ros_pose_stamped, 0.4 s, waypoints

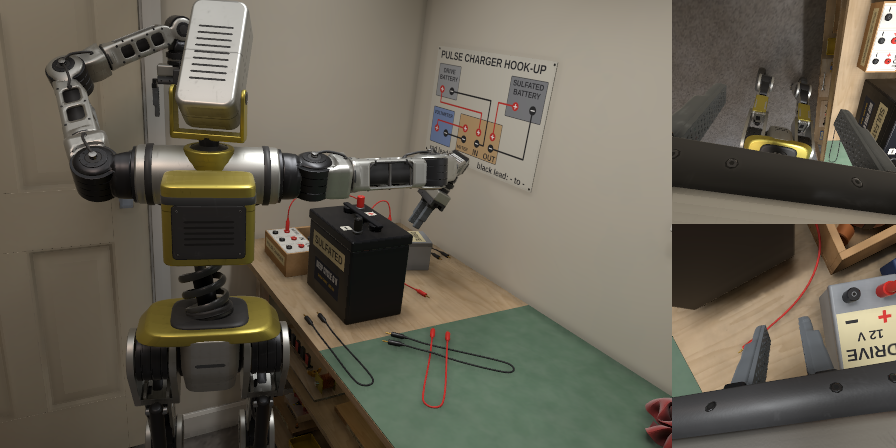R 336 -594 197, 4 46 -89, 100 -1 4, 30. L 397 72 484, 0 0 -100, 0 -100 0, 110. Base. Camera -1110 -7 754, 91 -22 -35, -20 -98 7
right_pose: {position: {x: 0.3356, y: -0.5938, z: 0.1965}, orientation: {x: -0.687, y: -0.687, z: -0.184, w: 0.152}}
right_gripper: {position: 0.0304}
left_pose: {position: {x: 0.3968, y: 0.0718, z: 0.4836}, orientation: {x: 1.000, y: 0.000, z: 0.000, w: 0.000}}
left_gripper: {position: 0.1100}
base: {forward: 0.0000, left: 0.0000, turn_left: 0.000}

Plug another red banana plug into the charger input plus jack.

right_pose: {position: {x: 0.3298, y: -0.5916, z: 0.1836}, orientation: {x: -0.509, y: -0.837, z: -0.129, w: 0.155}}
